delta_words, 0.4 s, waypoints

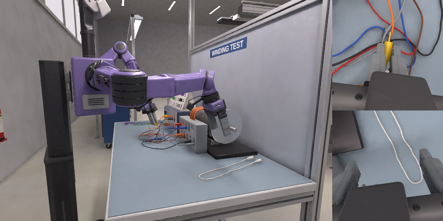R 218 184 736, 33 94 7, 21 0 -98, 94. L -75 241 1148, 36 87 -34, -69 0 -72, 11. Base. Camera 351, 0 14 99, 100 1 0

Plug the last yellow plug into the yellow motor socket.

R right 0 L right 48 up 14 near 50 ccw 29 close 11 B500500500
